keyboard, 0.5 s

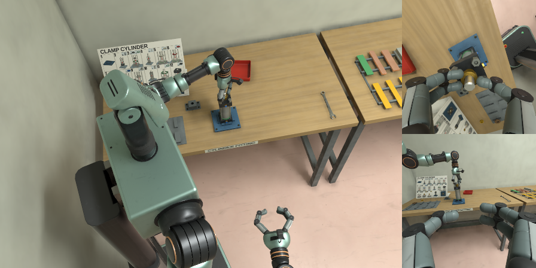R 144 1235 469, -5 3 100, 100 0 5, 34, tips 0 -26 129, 12 25 131, -12 25 131. L -5 1278 1033, -1 100 -1, -36 -1 -93, 21, tips 0 21 129, 12 -17 130, -12 -18 131. Base. Camera 2317, -7 84 54, 100 9 0

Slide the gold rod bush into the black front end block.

L> d1 f2 s1 x3 thumb 0 3 2 index 0 -3 2 middle 0 -3 2
